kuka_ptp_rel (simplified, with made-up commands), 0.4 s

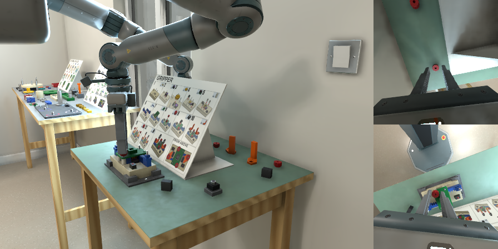R joints 75 12 -123 132 -127 76 -22, 297 -35 88, 1 0 -100, 48 88 0, 30. L joints 75 27 -110 72 -96 61 -45, 670 206 43, 0 0 -100, -100 7 0, 40. Torso joints 916. Base. Camera -1 -801 367, 55 80 -25, 83 -56 0

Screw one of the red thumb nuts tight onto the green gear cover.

R: PTP_REL {A1 8.33, A2 -7.02, A3 -9.21, A4 0.28, A5 -1.32, A6 -10.60, A7 -37.23}
L: PTP_REL {A1 0.05, A2 0.04, A3 0.00, A4 0.08, A5 0.00, A6 0.03, A7 0.03}
